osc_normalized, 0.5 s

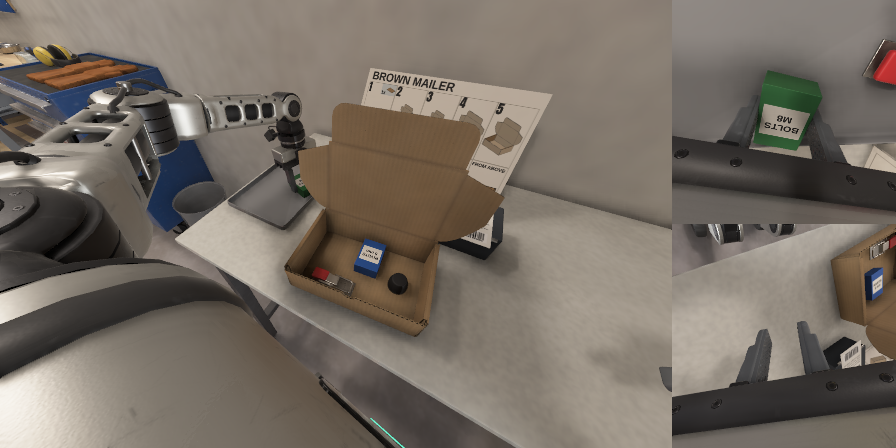R 330 -225 1011, -2 49 -87, -5 87 49, 30. L 477 440 871, -3 -14 -99, 98 -20 0, 49. Base. Head 36 48. Camera 104 46 1284, 54 39 -74, 59 -81 0

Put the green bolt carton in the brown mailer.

[0.000, 0.000, 0.000, 0.000, 0.000, 0.000, 0.45, -0.003, 0.000, 0.108, 0.009, -0.006, 0.033, 0.28, 0.000, 0.000, 0.000, 0.000, 0.000]
